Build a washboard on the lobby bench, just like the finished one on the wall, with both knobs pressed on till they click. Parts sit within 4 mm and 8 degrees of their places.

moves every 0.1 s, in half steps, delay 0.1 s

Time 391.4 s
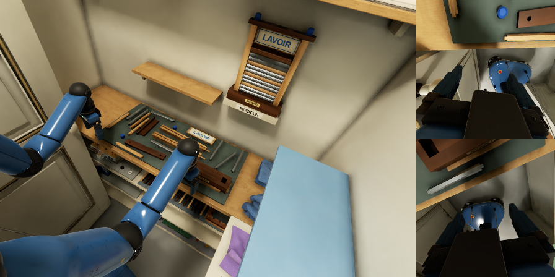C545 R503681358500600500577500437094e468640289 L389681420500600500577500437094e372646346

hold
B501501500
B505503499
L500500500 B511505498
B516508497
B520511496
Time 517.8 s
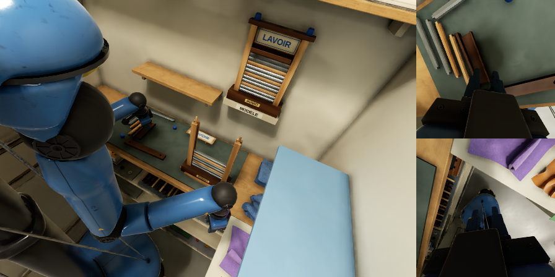C545 R531681318500600500521500402026e455640302 L442686449501595532558526423024e382641377

L440522592499472503500
L442522593498472501500
L444522594500470500500
L445520596501470502500
L448518594499470503500
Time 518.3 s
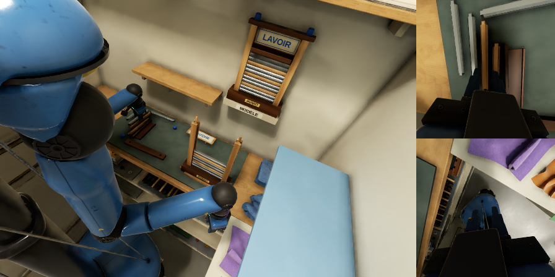C545 R531681317500600500521500402026e455640302 L426693475491595529577525442024e388639388

L455516583499474503500
L466512566501478502500
L483504537
hold
hold
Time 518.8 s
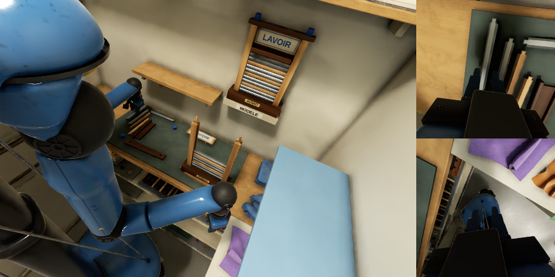C545 R531681318500600500521500402026e455640302 L417697492485595527586526457024e393636403

hold
hold
hold
L497516507
L495532510500498500500
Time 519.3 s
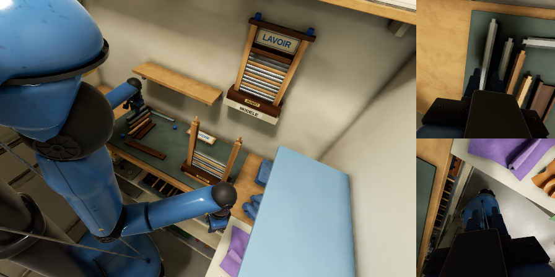C545 R531681317500600500521500402026e455640302 L417697492485595527586526457024e393636403

L495534510
L494528509
L496516505
hold
hold
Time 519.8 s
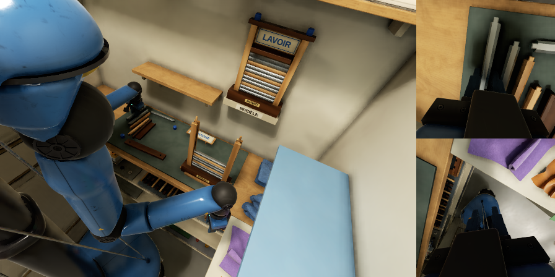C545 R531681317500600500521500402026e455640302 L416704494484595527587526457024e393635406

L500500500500500500476
hold
hold
hold
hold
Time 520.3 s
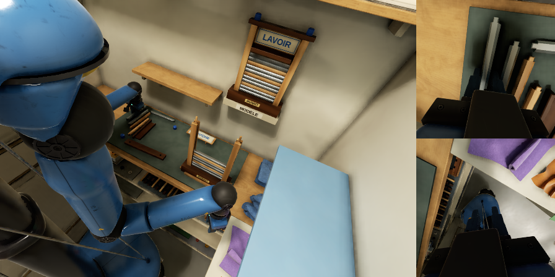C545 R531681318500600500521500402026e455640302 L416704494485595527587526457019e393635406

hold
hold
hold
L505478490502504499500
L511454476502510499500
L523442457504518500500
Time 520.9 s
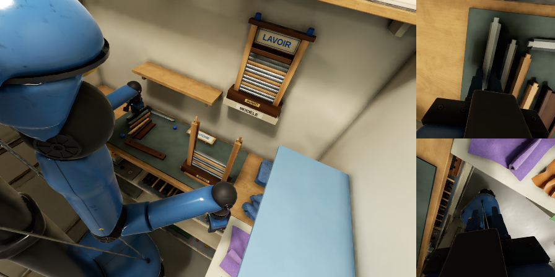C545 R531681318500600500521500402026e455641302 L417700492486595528586526456016e393635404

L535438443506524501500
L541436437506526501500
L543440440503528501500
L539450449503524501500
L532464461503518501500
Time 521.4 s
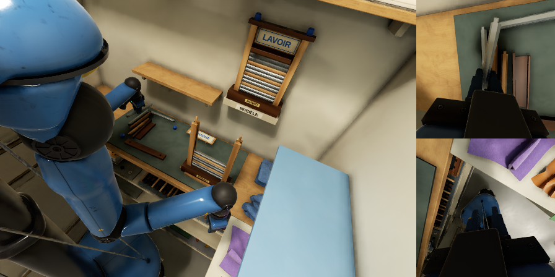C545 R531681317500600500521500402026e455640302 L426684477492593535573529438016e389639390

L518480479500512500500
hold
hold
L500500500
L504496495
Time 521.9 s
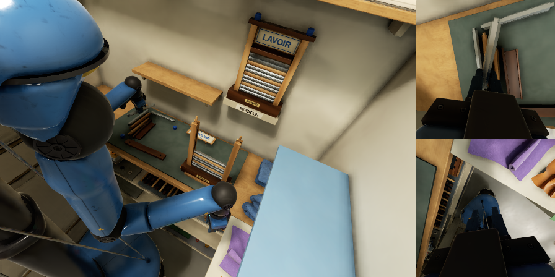C545 R531681318500600500521500402026e455640302 L429680473495593536569529433016e388640387

L521480480500510500500
L539462461502522499500
L556450446502530499500
L569444440500534500500
L576444441498536501500
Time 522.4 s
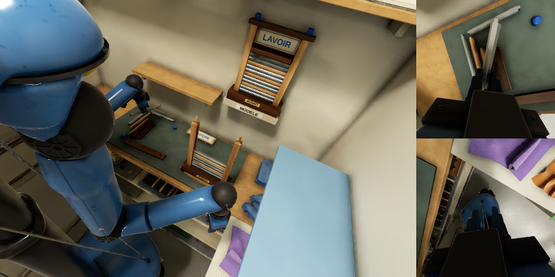C545 R531681318500600500521500402026e455640302 L439671463502593537556530423016e388640385

L580446443497536499500
L585448447496536498500
L589450449494538499500
L591452450493538497500
L591452450492536495500
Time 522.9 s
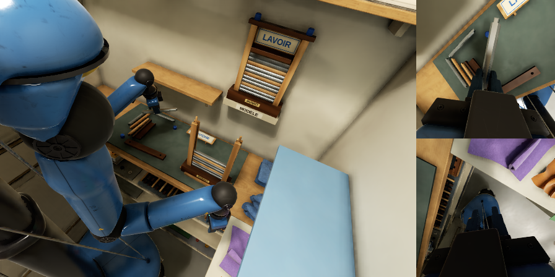C545 R531681318500600500521500402026e455640302 L462657448514594531525527407016e395639387

L592454452492536495500
L593454453494536494500
L593454453494534494500
L592454454492532495500
L591454453494530494500
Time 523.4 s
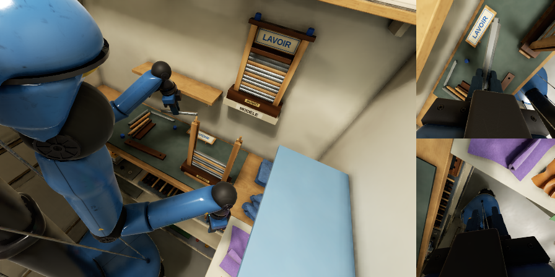C545 R531681318500600500521500402026e455640302 L488644434526595519494521402016e411634392

L589454449495528492500
L585452444495528492500
L583452441497526492500
L577452435500520493500
L572454431502516492500
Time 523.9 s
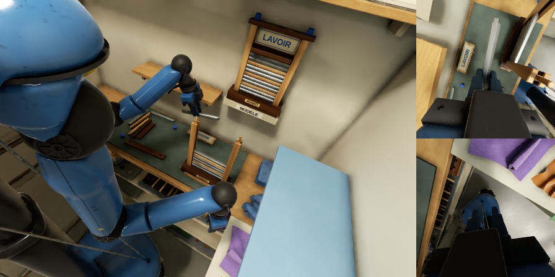C545 R531681318500600500521500402026e455640302 L512631419535593507470518406016e429625394

L568456424505514492500
L561458420506512494500
L546464419507508496500
L529472423507504496500
L504488439
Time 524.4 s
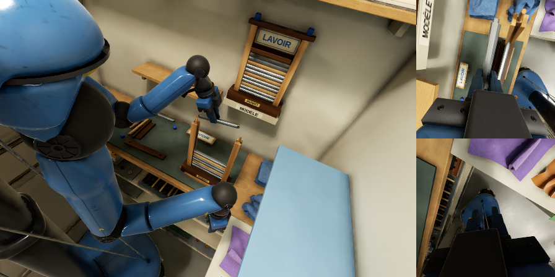C545 R531681318500600500521500402026e455640302 L528620397541591507461525411016e441617385

L484500460
L484504482
hold
L500500500
hold
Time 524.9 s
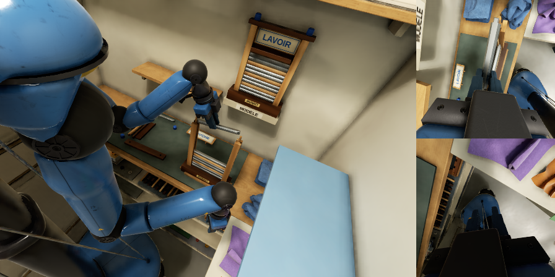C545 R531681318500600500521500402026e455640302 L526620390542591508461526412016e441618380

hold
hold
hold
L497498499
hold
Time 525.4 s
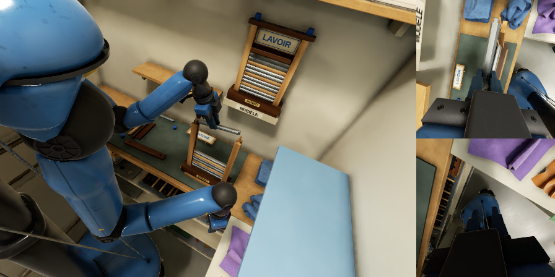C545 R531681317500600500521500402026e455640302 L527620389542591508461526412016e441618380

hold
hold
L499512498502502503500
L498526497504502507500
L499536498504500507500
L500542500504500507500
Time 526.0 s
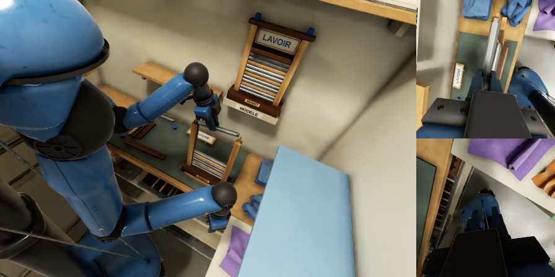C545 R531681318500600500521500402026e455641302 L526623389539592509459526412016e440618380

L500556500506500513500
L500570500508500516500
L500586500506500513500
L499598498504500507500
L499602498
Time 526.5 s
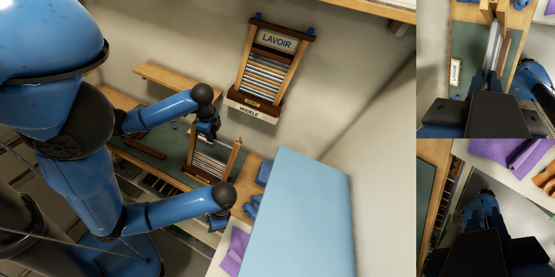C545 R531681318500600500521500402026e455640302 L527641389528595514457526414016e438620378

L497596499
L498572501
L500548500500500500515
L500522500500500500508
L500506500
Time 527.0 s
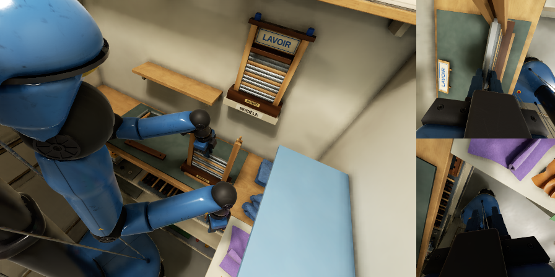C545 R531681318500600500521500402026e455640302 L527664389527595516456527414016e433624378

hold
hold
hold
hold
hold
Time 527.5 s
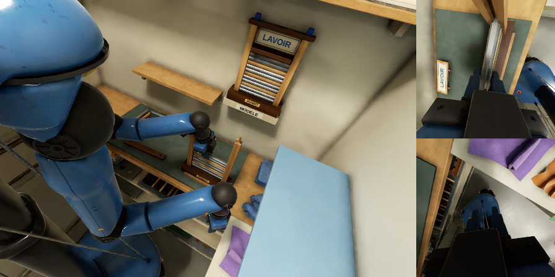C545 R531681318500600500521500402026e455640302 L527664389527595515456527414024e432624378

hold
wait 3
L488478484
L473460468500500500495
L454472453499494498500
L440496453501486497500
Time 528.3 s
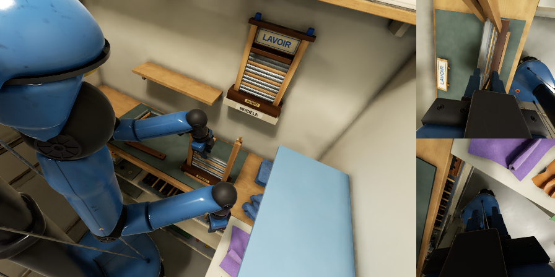C545 R531681318500600500521500402026e455640302 L523659385528595516457527414024e431626376

L425520486501476497500
L414538525500468496500
L414542547501464494500
L413538552501464497500
L414534554499464498500
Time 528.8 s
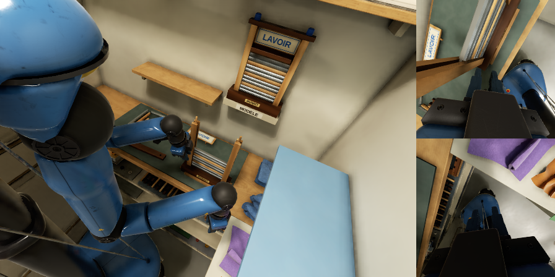C545 R531681317500600500521500402026e455641302 L501667387526594523483528406019e411635375

L414532554499464498500
L413530557500462500500
L414528559500462500500
L413526561500464500500
L413524564500464500500
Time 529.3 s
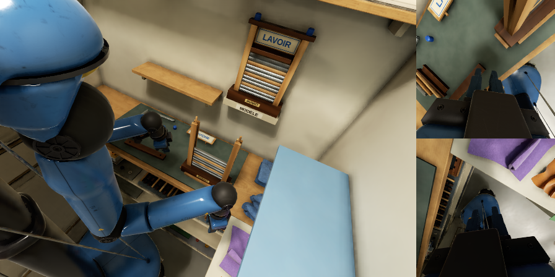C545 R531681317500600500521500402026e455640302 L477675403518594530518527405019e391640377

L416524565498462501500
L417524566499462503500
L419524567499464503500
L420526569499464503500
L425526573499464503500
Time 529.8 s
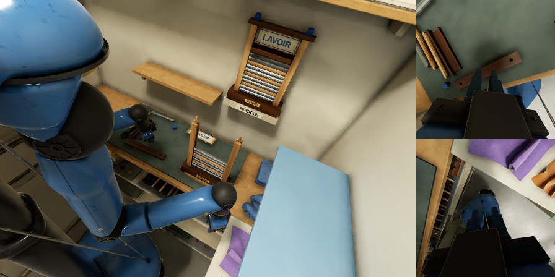C545 R531681318500600500521500402026e455640302 L453682422506594533549526417019e377641375

L429526575499464503500
L434528579499462503500
L439530580499462503500
L449532584499464503500
L457532586498466501500
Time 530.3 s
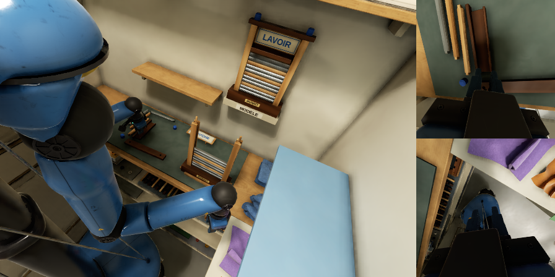C545 R531681317500600500521500402026e455640302 L434690444492595531575526439019e378641373

L469528578498470501500
L481522564499476503500
L492510536501486502500
hold
L501498502
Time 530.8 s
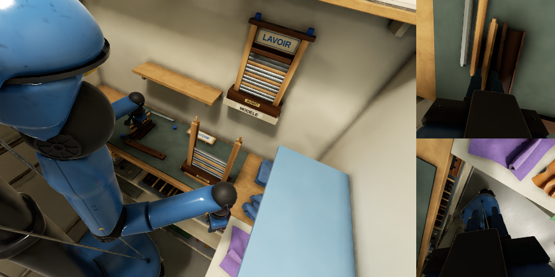C545 R531681318500600500521500402026e455640302 L428696460485595527586526457019e386640382

hold
L500502500
L498512504
L496524509
L496532512
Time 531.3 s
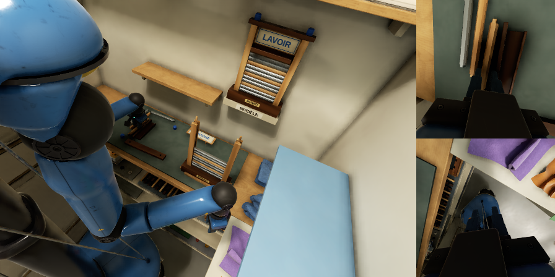C545 R531681317500600500521500402026e455640302 L428698460485595527586526456019e386640382

L495534510
L496520505
hold
hold
L499500498500500500481
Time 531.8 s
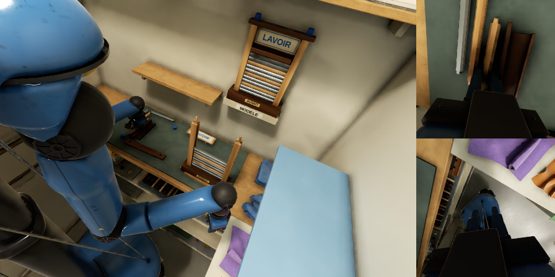C545 R531681318500600500521500402026e455640302 L427704462485595527586526456019e387640384

hold
L500500500
hold
hold
hold
L504478500500502500500
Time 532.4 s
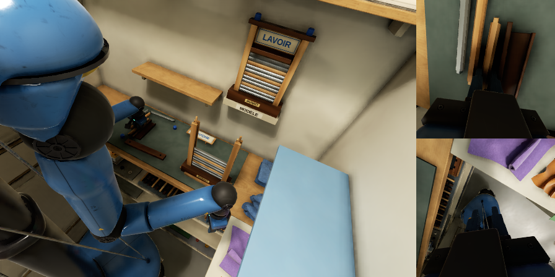C545 R531681318500600500521500402026e455640302 L427704462485595527586526456016e386640383

L511454495501508497500
L524438490502518496500
L538430486502524496500
L549430481502528496500
L554436480503528498500
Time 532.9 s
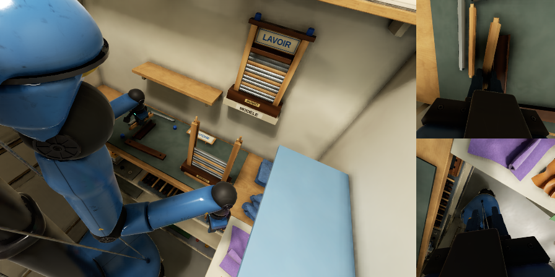C545 R531681318500600500521500402026e455640302 L434689459492595531580524445016e386640382

L546450483503524498500
L536464487502518499500
L519482493500510500500
L506494499
hold
